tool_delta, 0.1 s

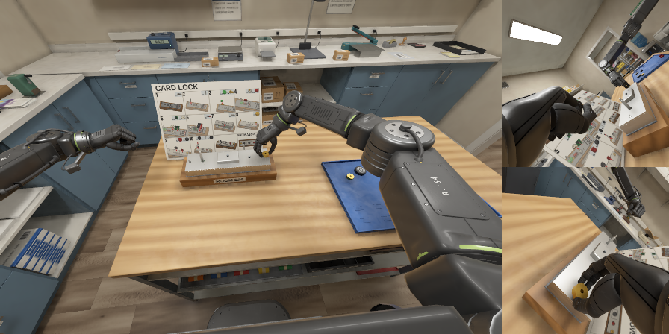R 56 455 477, 1 100 0, -98 1 -22, 19, tips 12 23 104, 20 55 105, 5 54 105, -8 34 53, -17 33 47. L -365 379 434, 59 73 34, -67 68 -30, 0, tips 29 -54 85, 17 -35 54, 4 -34 54, -8 -32 49, -19 -32 46. Base. Head -5 48. Camera 549, 0 75 67, 100 0 0

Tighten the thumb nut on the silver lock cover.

R501500500500500539485t501509498i499494499m500495498r500500498l500500498 L500500500500500500500t500499500i500500500m500500500r500500501l500501500 B500500500
